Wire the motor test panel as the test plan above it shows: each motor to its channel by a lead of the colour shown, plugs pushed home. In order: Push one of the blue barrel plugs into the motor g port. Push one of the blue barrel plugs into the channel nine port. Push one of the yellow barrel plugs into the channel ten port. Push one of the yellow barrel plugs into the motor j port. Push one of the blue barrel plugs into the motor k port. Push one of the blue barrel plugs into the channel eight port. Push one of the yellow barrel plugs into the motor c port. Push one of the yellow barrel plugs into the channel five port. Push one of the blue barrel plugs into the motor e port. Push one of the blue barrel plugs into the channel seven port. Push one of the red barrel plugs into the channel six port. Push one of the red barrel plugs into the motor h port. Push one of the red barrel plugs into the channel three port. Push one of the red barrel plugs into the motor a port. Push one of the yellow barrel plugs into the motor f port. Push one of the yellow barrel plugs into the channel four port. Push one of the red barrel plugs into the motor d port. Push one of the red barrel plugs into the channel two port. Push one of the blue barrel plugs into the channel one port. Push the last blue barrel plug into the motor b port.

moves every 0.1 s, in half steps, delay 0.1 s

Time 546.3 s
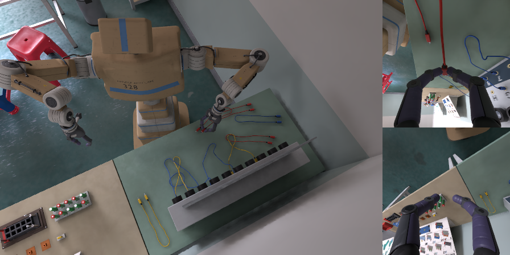C570 R375765327497598480599500485025t500479646i500521646e334688372 L523803358465587464572500430006t500508645i500486645e582735424

L514488454500460500500
L514488454500460500500
L513488457499462498500
L512490455499462498500
L512490455500460500500
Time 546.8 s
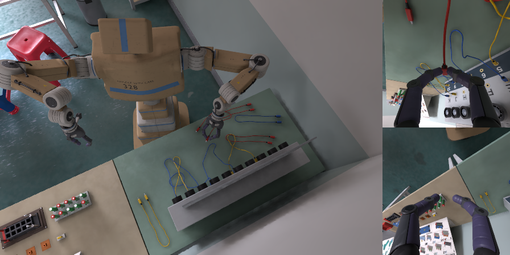C570 R375765327497598480599500485025t500479646i500521646e334688372 L528800345480587455592500460006t500508645i500486645e581731413

L512490455498460501500
L510488455498462499500
L512490455499462498500
L513490451499460498500
L511490453499460498500e461476438
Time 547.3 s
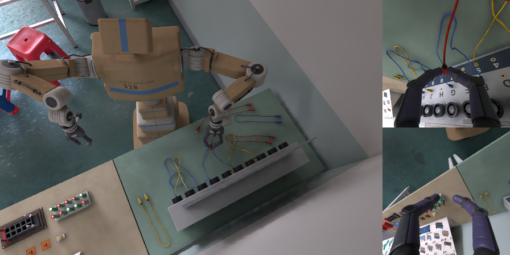C570 R375765327497598480599500485025t500479646i500521646e334688372 L532798333497587451600500495006t500508645i500486645e575727398

L509490454500462500500e456468442
L511494451500462500500e452470443
L515504450499462498500e453484445
L518520447498466499500e456504448
L520538448498472501500
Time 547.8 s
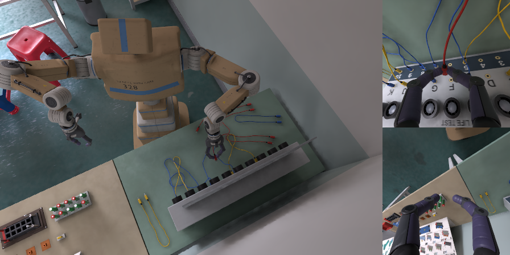C570 R375765327497598480599500485025t500479646i500521646e334688372 L536798319515587453595500531006t500508645i500486645e565720383

L519556457500484500500
L517568466499494498500
L515572473
L512570478
L510562483
